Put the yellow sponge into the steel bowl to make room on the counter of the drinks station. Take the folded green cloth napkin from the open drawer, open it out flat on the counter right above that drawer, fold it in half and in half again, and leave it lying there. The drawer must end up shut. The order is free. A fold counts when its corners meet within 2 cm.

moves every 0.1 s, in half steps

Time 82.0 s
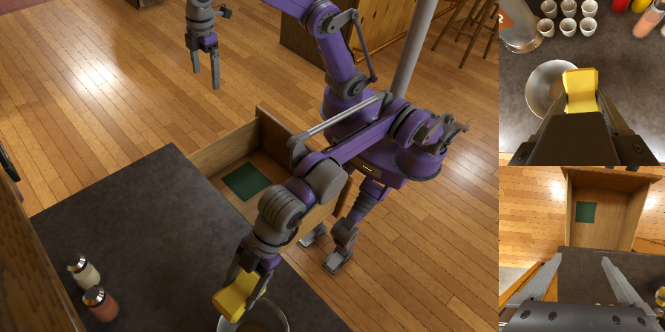C550 R470648454500600500564500423080e549625499 L494693319465587464428499569055e593646411

L534502410494500505500
L529502426492500506500
L521500446494500505500
L512500471
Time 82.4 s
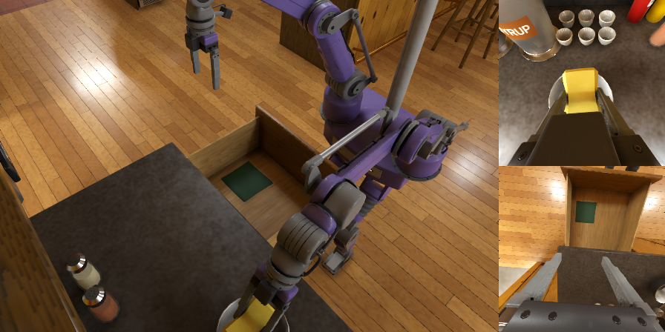C550 R470648454500600500564500423080e549625499 L500693304462584461428499569055e594652404

L503500492496500502500
hold
hold
hold
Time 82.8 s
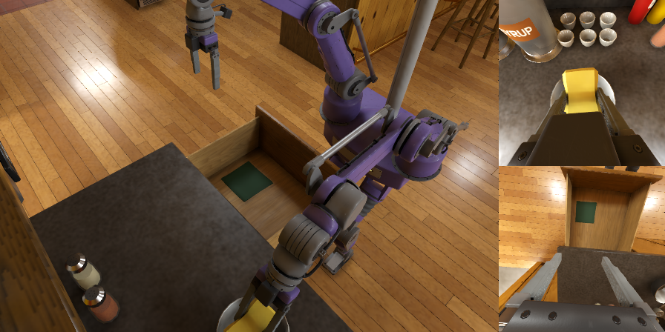C550 R470648454500600500564500423080e549625499 L500693304461583460428500569055e595651404

L504528503504498495500
L505554504509498491500
L503562505507500492500
L502558504504500495500
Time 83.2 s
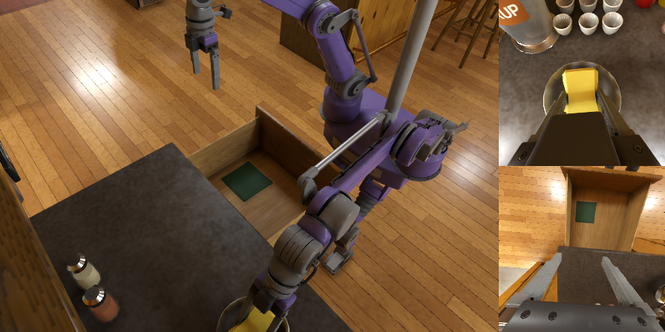C550 R470648454500600500564500423080e549625499 L500704305466586463428500569055e593654403

L501552502
L501546502502500499525
L500528500
L500510500
